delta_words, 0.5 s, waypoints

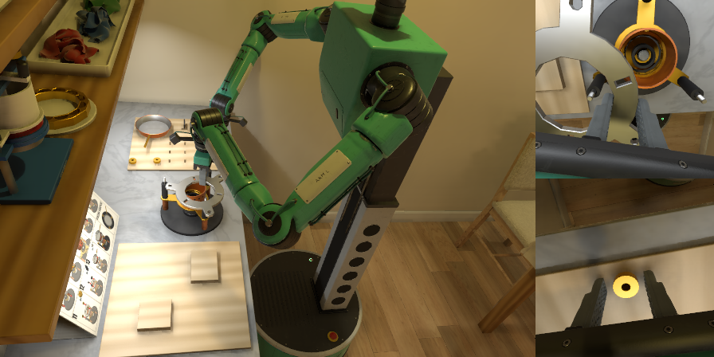R -63 992 1317, 0 100 0, 15 0 -99, 44. L -83 819 926, 0 100 -1, 10 1 99, 28. Base. Camera 1015, 9 65 76, 99 -14 0

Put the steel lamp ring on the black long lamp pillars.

R right 0 tipaway 0 L left 38 down 2 away 80 ccw 9 close 10 B500500500
